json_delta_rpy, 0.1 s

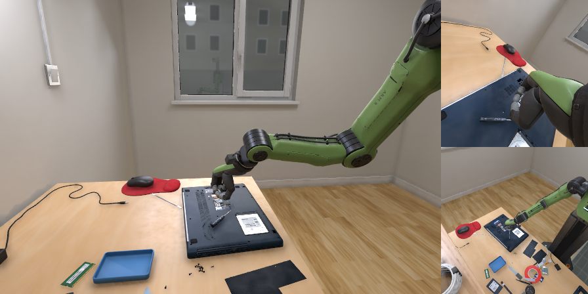R 466 -407 829, 13 7 -99, 45 -89 0, 0, tips 17 38 106, 19 53 108, 7 43 74, -10 40 66. Camera 543 244 1181, -11 -96 -27, -99 12 1

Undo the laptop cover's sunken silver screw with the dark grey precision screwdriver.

{"arm": {"position": {"x": 1.9, "y": 4.2, "z": -4.6}, "rotation": {"roll": -0.7, "pitch": 0.6, "yaw": 2.3}, "grip": 0.10, "thumb": {"thumb_x": 0.0, "thumb_y": -1.3, "thumb_z": -0.3}, "index": {"index_x": -1.0, "index_y": 1.7, "index_z": -0.3}}}
